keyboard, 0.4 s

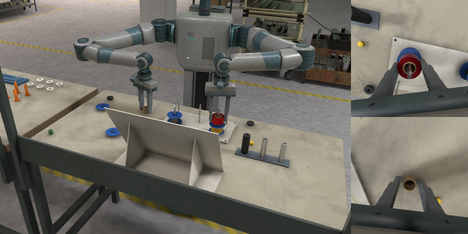R -139 766 1464, 0 100 0, -73 0 68, 48. L 205 695 1254, 1 100 0, -100 1 4, 55. Base. Camera 787, 1 48 88, 100 -2 0

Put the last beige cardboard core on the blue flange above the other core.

R> f1 e3 x23 L> f5 s1 z17
